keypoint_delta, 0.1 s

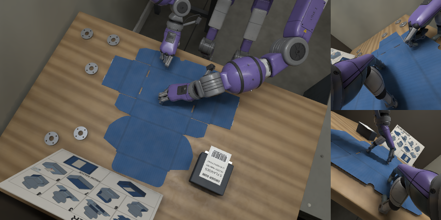R 13 990 518, -7 98 -19, -34 -21 -92, 25, tips 16 19 107, 16 75 108, 6 44 74, -10 40 66. L 37 977 348, -3 100 -1, 99 3 -11, 96, tips 16 10 123, 21 -106 124, 4 -107 125, -12 -107 122. Base. Camera 1792, -1 96 29, 100 1 0

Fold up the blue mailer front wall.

R499501500498499495501501503t500501500i500501501m500500500r500500500 L499516500499496503518503500t503497501i500500500m499504502r500500500 B500500500
